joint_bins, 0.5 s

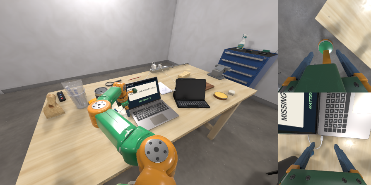R joints 84 20 97 66 93 69 51, 306 -535 945, 1 -25 -97, -68 71 -19, 68. L joints 115 7 -84 81 -66 102 -101, 330 -4 1130, 0 0 -100, 0 -100 0, 80. Torso joints 855. Camera 80 -87 1442, 24 -78 -57, -96 -30 0

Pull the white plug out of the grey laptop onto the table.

107 159 137 68 129 119 154 71 128 128 128 128 128 128 128 255 128
